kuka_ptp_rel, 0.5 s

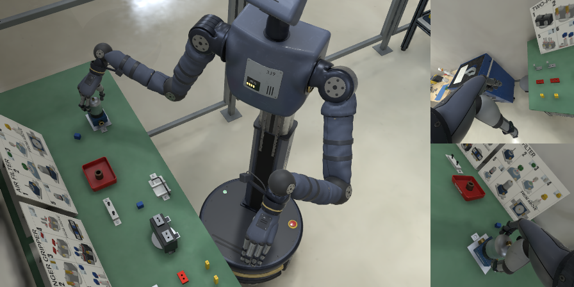R joints 4 19 84 87 33 -95 -69, 225 -656 107, -2 -1 -100, 99 -16 -1, 61, tips 15 9 124, 24 85 125, 6 85 125, -10 40 66, -21 39 60. L joints 34 22 -19 114 21 -102 27, 554 199 305, 0 0 -100, -100 0 0, 96, tips 15 12 123, 21 -106 124, 4 -106 125, -13 -107 122, -28 -104 102. Torso joints 938. Base. Camera 1194 387 1658, -53 -27 -80, -48 88 2

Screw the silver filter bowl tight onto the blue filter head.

R: PTP_REL {A1 -13.07, A2 23.27, A3 -25.28, A4 -28.30, A5 29.46, A6 -9.94, A7 -38.58}
R: GRIP(60.5)
